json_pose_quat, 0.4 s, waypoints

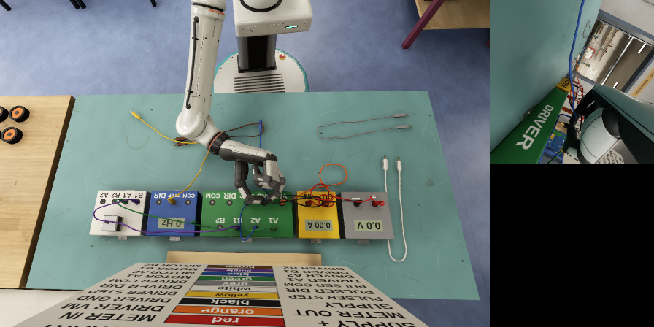R 871 -62 93, 96 18 -20, -18 98 3, 0, tips 24 53 155, 26 79 158, 9 64 89, -14 61 79, -31 60 72. Base. Camera 983 -98 774, -32 -2 -95, 7 100 -5
{"arm": {"position": [0.871, -0.062, 0.093], "rotation": [0.628, -0.059, 0.773, 0.067], "gripper": 0.000, "thumb": [0.024, 0.053, 0.155], "index": [0.026, 0.079, 0.158], "middle": [0.009, 0.064, 0.089], "ring": [-0.014, 0.061, 0.079], "little": [-0.031, 0.060, 0.072]}, "base": [0.000, 0.000, 0.000]}

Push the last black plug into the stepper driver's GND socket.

{"arm": {"position": [0.871, -0.063, 0.087], "thumb": [0.025, 0.062, 0.151], "index": [0.028, 0.069, 0.153], "little": [-0.031, 0.060, 0.073]}}
